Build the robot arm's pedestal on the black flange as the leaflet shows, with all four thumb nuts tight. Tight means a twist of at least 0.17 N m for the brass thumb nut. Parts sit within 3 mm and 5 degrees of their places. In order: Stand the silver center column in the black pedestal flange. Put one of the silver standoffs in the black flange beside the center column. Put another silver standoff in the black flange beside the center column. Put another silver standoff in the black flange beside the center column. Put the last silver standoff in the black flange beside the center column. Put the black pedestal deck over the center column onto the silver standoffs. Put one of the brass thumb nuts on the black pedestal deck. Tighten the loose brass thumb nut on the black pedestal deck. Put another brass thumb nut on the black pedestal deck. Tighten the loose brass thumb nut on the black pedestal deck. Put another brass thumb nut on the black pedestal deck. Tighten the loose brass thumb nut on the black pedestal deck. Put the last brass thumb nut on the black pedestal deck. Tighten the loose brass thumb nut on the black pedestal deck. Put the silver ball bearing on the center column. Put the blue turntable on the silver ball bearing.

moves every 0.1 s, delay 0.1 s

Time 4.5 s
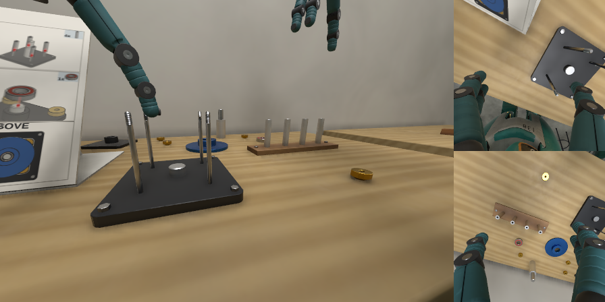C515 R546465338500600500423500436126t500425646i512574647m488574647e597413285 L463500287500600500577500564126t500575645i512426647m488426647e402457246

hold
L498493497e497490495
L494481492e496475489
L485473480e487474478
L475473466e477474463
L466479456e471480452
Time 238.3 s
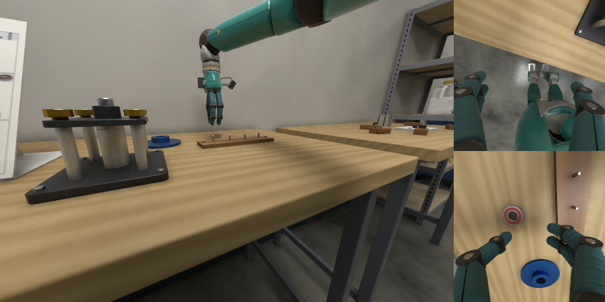C515 R489510390501600499532499405055t500463646i512535647m488535647e545448341 L433482249500600500577500564126t500575645i512426647m488426647e381443199

R504505518
R501502508
hold
hold
hold
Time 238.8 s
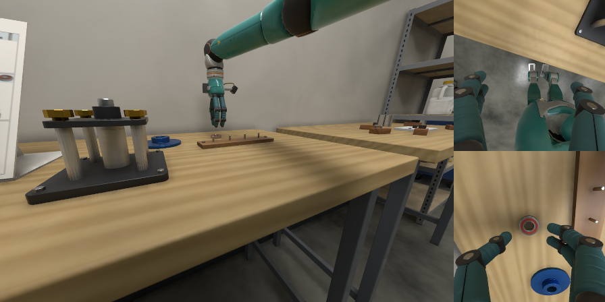C515 R491512397501600499533499406055t500463646i512535647m488535647e539452341 L433482249500600500577500564126t500575645i512426647m488426647e381443199

R499513500
R499526500
R499527500
R499520500
R500510500
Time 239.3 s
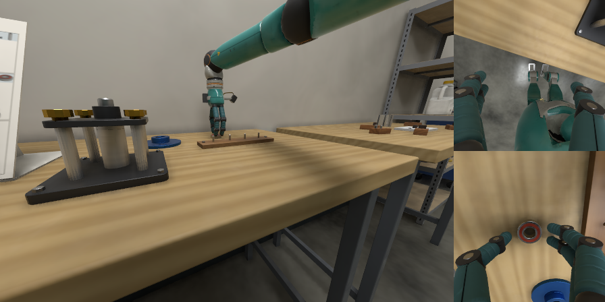C515 R490521397501600499533499406055t500463646i512535647m488535647e540456342 L433482249500600500577500564126t500575645i512426647m488426647e381443199

R500503500
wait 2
Rt500505500i500495500m500495500
hold
Rt500505500i500495500m500495500
Rt500505500i500495500m500494500
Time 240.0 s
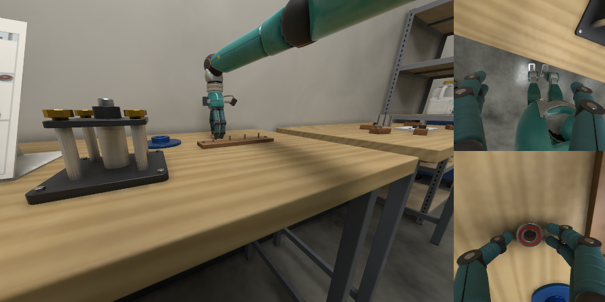C515 R490523397501600500533499406049t500466646i512532647m488532647e540457342 L433482249500600500577500564126t500575645i512426647m488426647e381443199

Rt500505500i500495500m500494500
Rt500505500i500495500m500494500
Rt500505500i500495500m500494500
Rt500501500i500495500m500499500
Rt500502499i500499499m500498499
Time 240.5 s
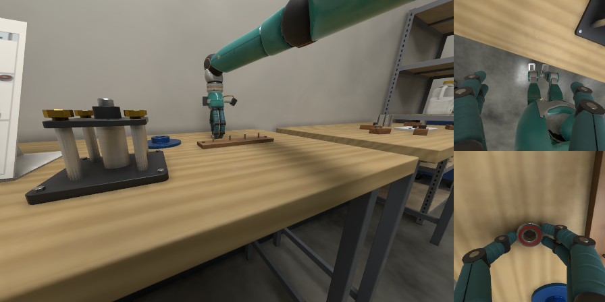C515 R490522397501600500533499406037t500472646i512526647m488526647e540457342 L433482249500600500577500564126t500575645i512426647m488426647e381443199

Rt500509497i500494498m500492497
Rt500517495i500489497m500487496
Rt500519494i500487497m500486496
Rm500486496
R500494499i500487496m500485496
R500484499t500518494i500486496
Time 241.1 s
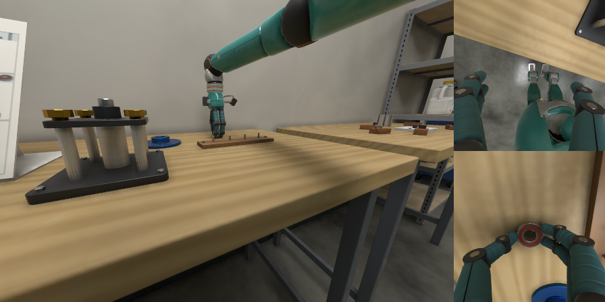C515 R490522397501600500533499406034t500474645i512525647m488525647e540457342 L433482249500600500577500564126t500575645i512426647m488426647e381443199

R497473493500499501500
R492465482t500519494
R488463471500499500500t500520493i500485495m500484495
R484466461
R481470455500499500500e509478494
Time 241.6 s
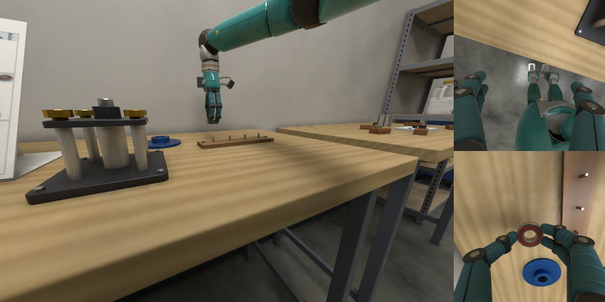C515 R486506388500600500535500406034t500474645i512525646m488525647e543449341 L433482249500600500577500564126t500575645i512426647m488426647e381443199

R479475453500498500500e504480494
R478478452e500483494
R478480451499499500500
R479484449499498499500
R478484448499498500500
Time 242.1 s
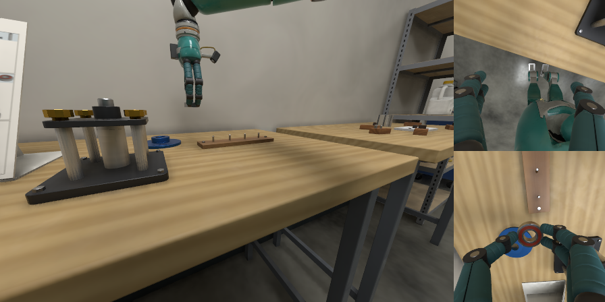C515 R474494362500600501537500407034t500474645i512524646m488525647e545439338 L433482249500600500577500564126t500575645i512426647m488426647e381443199

R478486449
R477487448499498500500
R477489448e480486491
R478491449500499500500e479486490
R479494451500499500500e477489490
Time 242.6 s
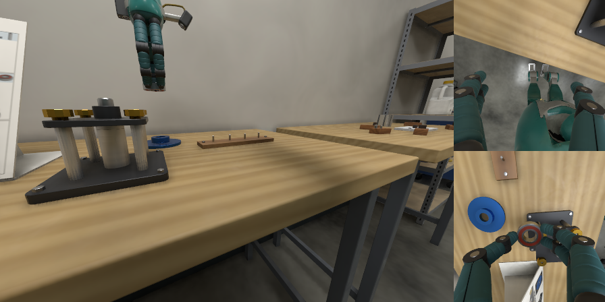C515 R462487333500600500540500408034t500474645i512524646m488525647e537432334 L433482249500600500577500564126t500575645i512426647m488426647e381443200

R479498453499498500500e477491490
R483503461
R490508476
R496509489
R499505497
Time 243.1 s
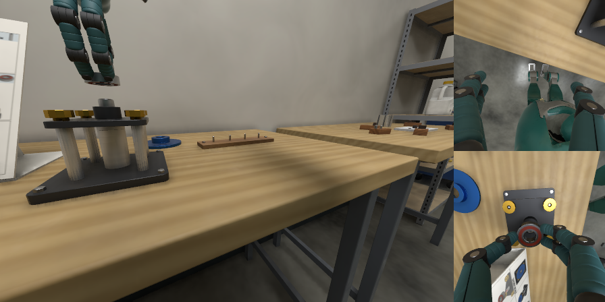C515 R453488314501600500542500409034t500474645i512524646m488525647e526428330 L433483249500600500577500564126t500575645i512426647m488426647e381443200

hold
hold
hold
R501503501
R501506501
R501508501
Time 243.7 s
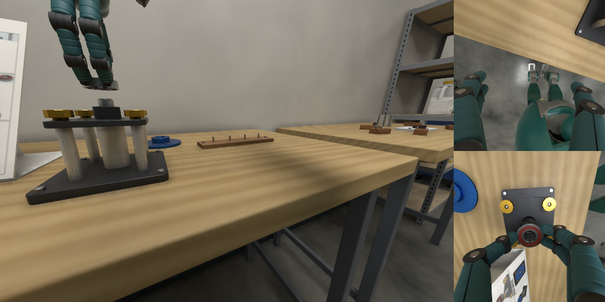C515 R453490313500600500542500409034t500474645i512524646m488525647e526429330 L433482249500600500577500564126t500575645i512426647m488426647e381443199

R500508501
R499507500
R499506500
R500506500
R500506500
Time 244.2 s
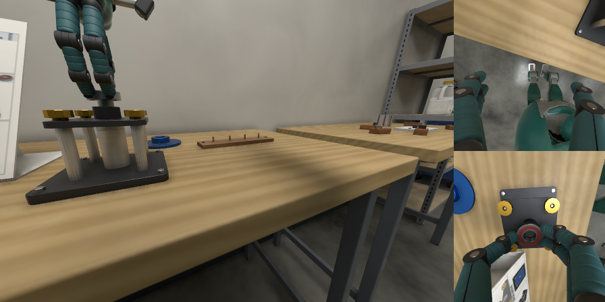C515 R453494314500600500542500409034t500474645i512524646m488525647e526431331 L433482249500600500577500564126t500575645i512426647m488426647e381443199

R500506500
R500506500
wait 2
Rt500515495i500490497m500488497
R500500500t500505499i500496499m500496499
R500499500t500499500i500501500m500501500
R500497500t500498500i500502500m500502500
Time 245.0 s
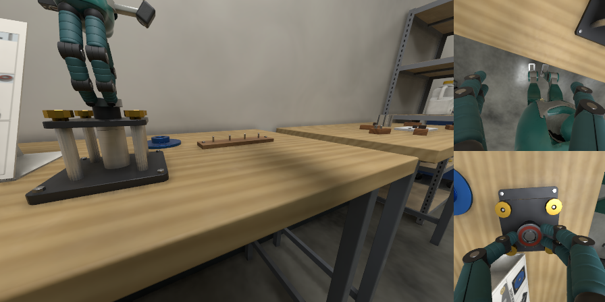C515 R453496314500600500542500409034t500473645i512525646m488525647e526432331 L433483249500600500577500564126t500575645i512426647m488426647e381443199

R500489500t500497500i500503500m500503500
R500482503t500496500i500504500m500504500
R499482512t500489500i500512500m500512500
R498487523t500489500i500513500m500512500
R497495539t500491500
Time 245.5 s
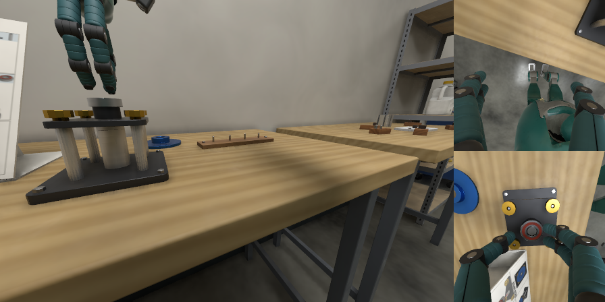C515 R453490316500600500542500409046t500467646i512530646m488531647e526430331 L433482249500600500577500564126t500575645i512426647m488426647e381443199

R496504551
R495511556
R495515557
R495518556
R495522555
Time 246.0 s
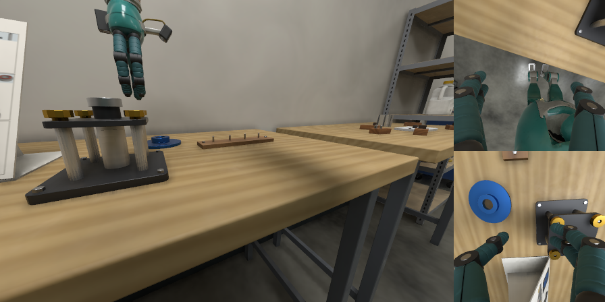C515 R451492342500600499542499409064t500459646i512540646m488540647e525437333 L433482249500600500577500564126t500575645i512426647m488426647e381443199

R496527551
R496530544
R497527530
R498521515
R499512506
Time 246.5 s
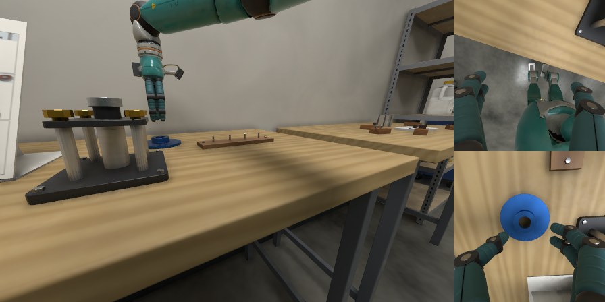C515 R450506367501600499542499409064t500459646i512540646m488540647e516449334 L433482249500600500577500564126t500575645i512426647m488426647e381443199

hold
hold
hold
R499515500e502503500
R498529499
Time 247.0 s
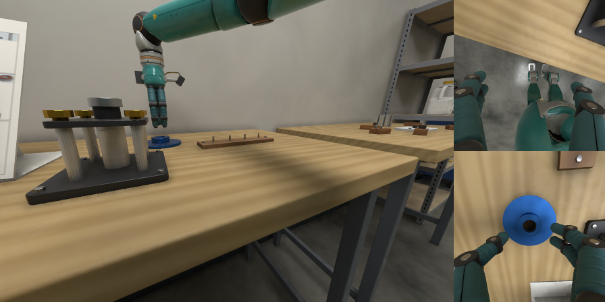C515 R449509369500600500542500409064t500459646i512540646m488540647e516450335 L433482249500600500577500564126t500575645i512426647m488426647e381443199

R498529499
R499519500
R500511500
hold
hold
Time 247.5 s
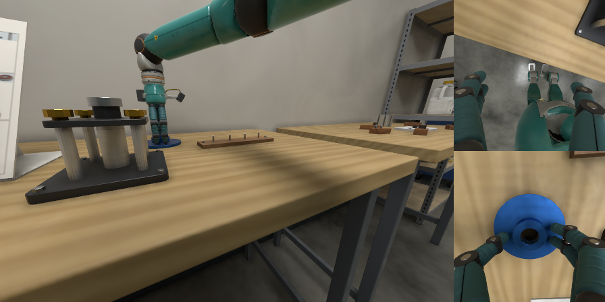C515 R449521368500600500542500409064t500459646i512540646m488540647e515455336 L433482249500600500577500564126t500575645i512426647m488426647e381443199

hold
Rt500505500i500495500m500495500
hold
Rt500505500m500495500
Rt500505500i500495500m500495500
Rt500505500i500495500m500495500
Rt500505500i500495500m500495500
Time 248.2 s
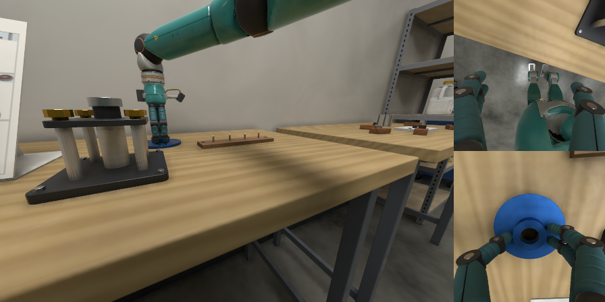C515 R449521368500600500542500409052t500465646i512535646m488534647e515455336 L433482249500600500577500564126t500575645i512426647m488426647e381443199

Rt500505500i500495500m500495500
Rt500500499i500499500m500495500
Rt500505499i500497500m500497499
Rt500514496i500490498m500490497
Rt500524493i500483496m500484495
Rt500525492i500482495m500482495
Rt500525492i500481495m500481495
R500493499
R501481499
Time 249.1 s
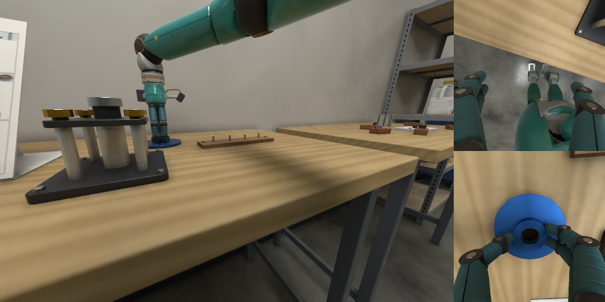C515 R449521368500600500542500409044t500469645i512531646m488530646e515455336 L433482249500600500577500564126t500575645i512426647m488426647e381443199

R501465494
R502452485
R502449474
R503453463
R503461454
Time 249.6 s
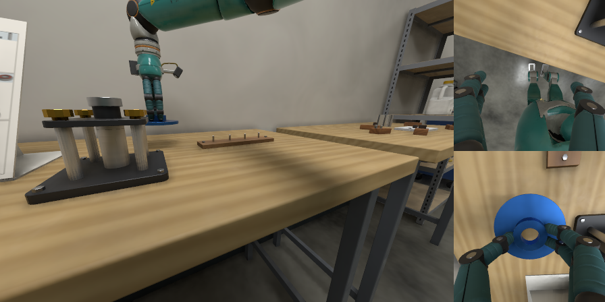C515 R449502362500600500542500409044t500469645i512531646m488530646e519445334 L433482249500600500577500564126t500575645i512426647m488426647e381443199

R504467448500500500500
R504474445e512476493
R505480442e509478492
R505486443
R505493445
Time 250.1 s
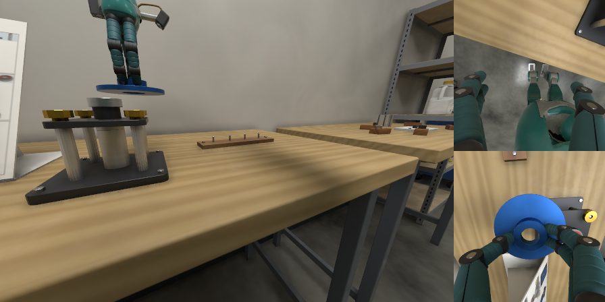C515 R451485334500600501542501409044t500469645i512531646m488530646e526431331 L433482249500600500577500564126t500575645i512426647m488426647e381443199

R503499456
R502508472
R501509486
R501505496
hold
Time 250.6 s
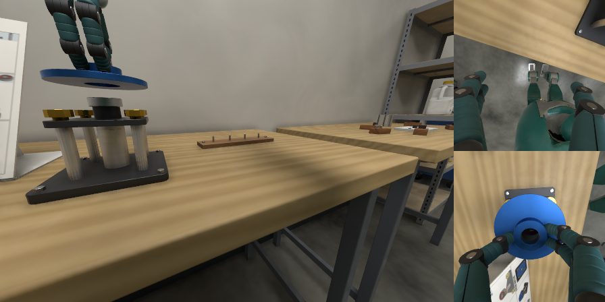C515 R453486314500600501542500409044t500469645i512531646m488530646e526428329 L433482249500600500577500564126t500575645i512426647m488426647e381443199

R500499500
hold
R500501500
R500503500500500499500
R499506500
R499507499500500499500
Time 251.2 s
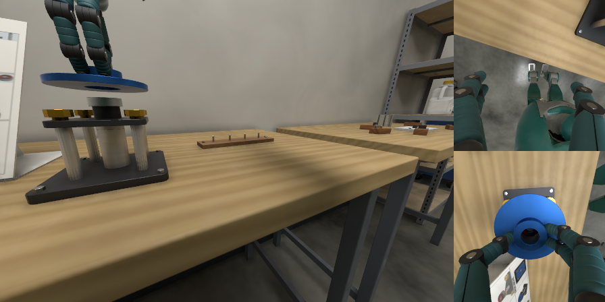C515 R453487314501600500542500409044t500469645i512531646m488530646e526429330 L433482249500600500577500564126t500575645i512426647m488426647e381443199

R500508499
R501508500
R501506500
hold
R500500500
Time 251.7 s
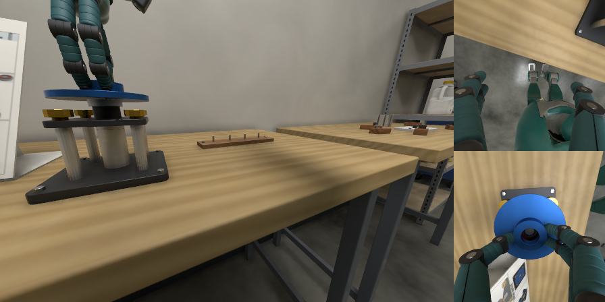C515 R453492313501600500542499409044t500469645i512531646m488530646e525430330 L433482249500600500577500564126t500575645i512426647m488426647e381443199

hold
hold
R500502500
R500505500
R500505500
hold
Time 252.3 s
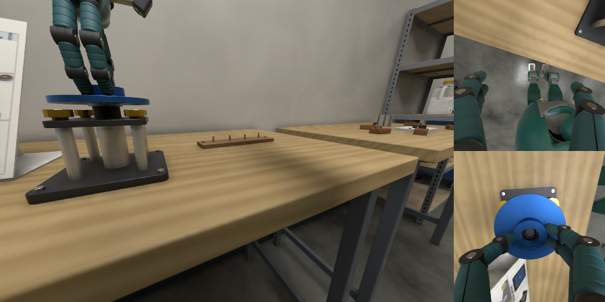C515 R453493313502600500542499409044t500469645i512531646m488530646e525431331 L433482249500600500577500564126t500575645i512426647m488426647e381443199

hold
Rt500512497i500490498m500490498
R500500500t500501500i500499500m500499500
R500498500t500499500i500501500m500501500
R500496500t500498500i500503500m500503500
R500489500t500497500i500504500m500504500
R501481500t500492500i500508500m500508500
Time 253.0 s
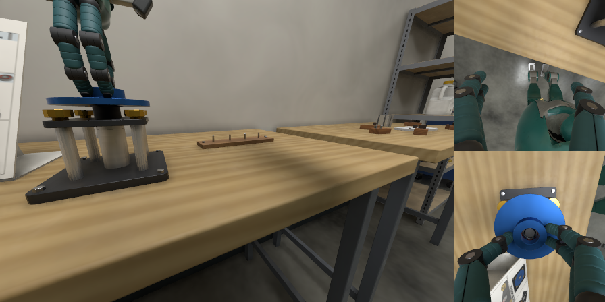C515 R453493313502600500542499409048t500467645i512533646m488532646e525431331 L433482249500600500577500564126t500575645i512426647m488426647e381443199

R507477501t500492500m500508500
R516475503i500505500m500506500e517488498
R531477506e532488501
R544481509
R551486511500500500500
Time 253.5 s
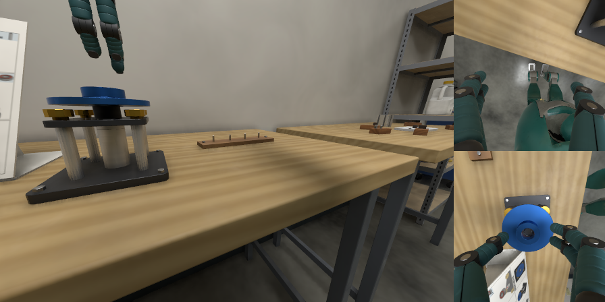C515 R460481315501600500542500409064t500459645i512540646m488540646e533426330 L433482249500600500577500564126t500575645i512426647m488426647e381443199

R553490512
R551493510500499500500
R546495508
R535496505500500500500
R523497503
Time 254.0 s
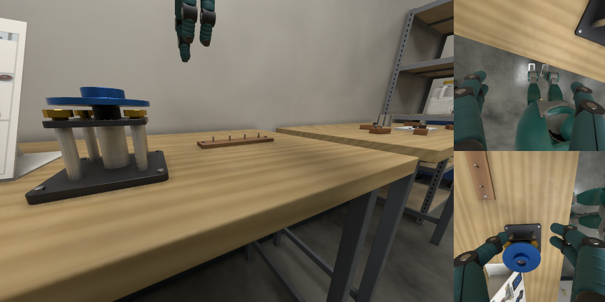C515 R488476320500600500542500409065t500458645i512540646m488540646e561428331 L433482249500600500577500564126t500575645i512426647m488426647e381443199

R511499502
hold
hold
hold
hold
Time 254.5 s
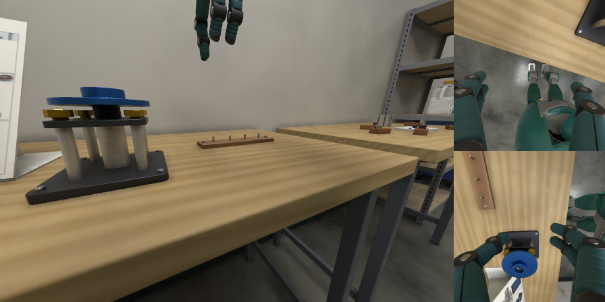C515 R494475321500600500542500409065t500458645i512540646m488540646e567430331 L433482249500600500577500564126t500575645i512426647m488426647e381443199

hold
hold
hold
hold
hold
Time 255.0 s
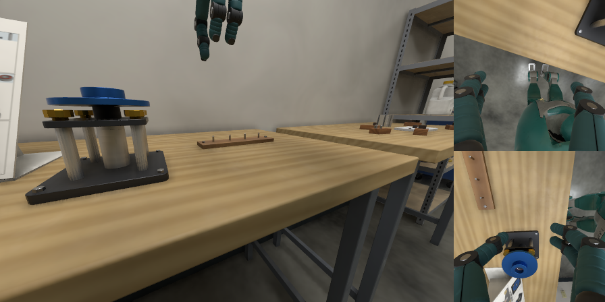C515 R494475321500600500542500409065t500458645i512540646m488540646e567430331 L433482249500600500577500564126t500575645i512426647m488426647e381443199

hold
hold
hold
hold
hold
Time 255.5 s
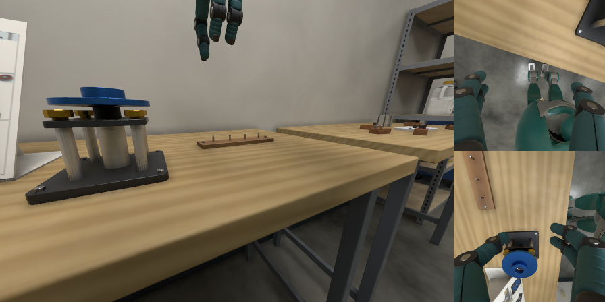C515 R494475321500600500542500409065t500458645i512540646m488540646e567430331 L433482249500600500577500564126t500575645i512426647m488426647e381443199

done
